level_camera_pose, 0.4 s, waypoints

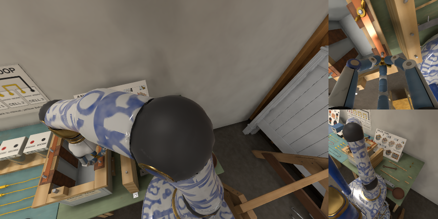R -265 508 216, 0 100 0, 80 0 -60, 11, tips 0 -14 146, 10 6 145, -12 7 146. Base. Camera 773, 0 74 67, 100 0 0
R434627304500600500580500440011t500500500i500500500m500500500 B500500500

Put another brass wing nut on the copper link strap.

R433632304500600500583500444000t500513493i491494495m515487489
